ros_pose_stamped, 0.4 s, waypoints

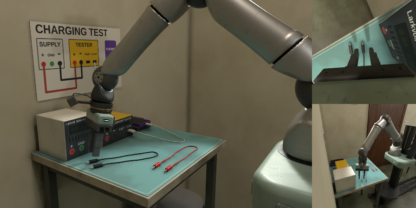R 604 193 38, 8 19 -98, 92 -40 0, 29. Base. Camera 3 710 341, 57 -80 -20, -82 -58 0
pose: {position: {x: 0.6041, y: 0.1929, z: 0.0384}, orientation: {x: -0.831, y: -0.546, z: -0.088, w: 0.056}}
gripper: {position: 0.0288}
base: {forward: 0.0000, left: 0.0000, turn_left: 0.000}

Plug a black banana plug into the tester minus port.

pose: {position: {x: 0.6003, y: 0.1930, z: 0.0142}, orientation: {x: -0.833, y: -0.543, z: -0.088, w: 0.056}}
gripper: {position: 0.0238}
